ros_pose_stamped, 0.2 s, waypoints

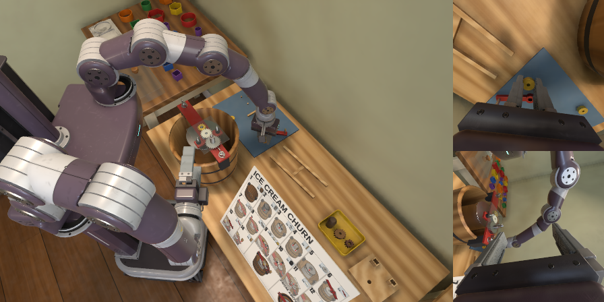R 331 -36 391, -6 100 0, 0 0 100, 94. L 517 263 50, 0 0 -100, -96 29 0, 23. Base. Camera 504 -405 1078, -11 50 -86, 99 9 -8
right_pose: {position: {x: 0.3309, y: -0.0360, z: 0.3908}, orientation: {x: 0.022, y: -0.706, z: -0.707, w: 0.021}}
right_gripper: {position: 0.0940}
left_pose: {position: {x: 0.5171, y: 0.2631, z: 0.0501}, orientation: {x: -0.596, y: 0.803, z: -0.001, w: 0.002}}
left_gripper: {position: 0.0235}
base: {forward: 0.0000, left: 0.0000, turn_left: 0.000}

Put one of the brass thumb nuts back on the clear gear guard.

right_pose: {position: {x: 0.3307, y: -0.0359, z: 0.3909}, orientation: {x: 0.022, y: -0.706, z: -0.708, w: 0.022}}
left_pose: {position: {x: 0.5145, y: 0.2613, z: 0.0739}, orientation: {x: -0.610, y: 0.792, z: 0.000, w: 0.001}}
left_gripper: {position: 0.0000}
